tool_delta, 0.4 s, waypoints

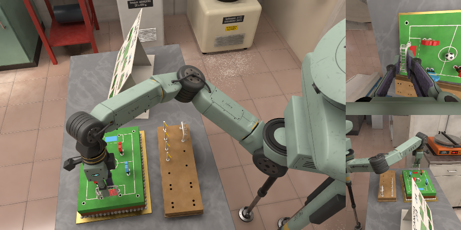R -205 765 318, 3 98 -20, -14 20 97, 15. Base. Camera 907, 0 79 62, 100 0 0

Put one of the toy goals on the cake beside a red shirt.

R499499504500500500494 B500500500
